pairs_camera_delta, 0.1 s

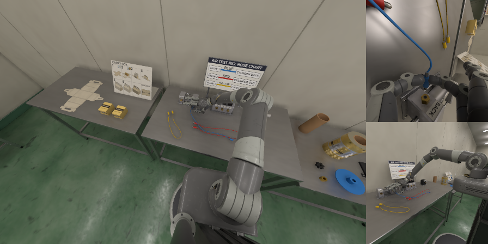R 79 -128 1100, -73 18 66, -62 -58 -53, 6, tips 0 -17 157, 30 95 177, 0 13 159, -30 97 176. Base. Camera 889, 0 -56 -83

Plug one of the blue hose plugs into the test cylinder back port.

position x=+2 y=-3 z=+1 rotation rx=+0.5 ry=-0.1 rz=-1.1 grip=-6 thumb thumb_x=+0 thumb_y=+18 thumb_z=-11 index index_x=+0 index_y=+0 index_z=+0 middle middle_x=+0 middle_y=-28 middle_z=-19 ring ring_x=+0 ring_y=+0 ring_z=+0 | base forward=+0 left=+0 turn_left=+0.0
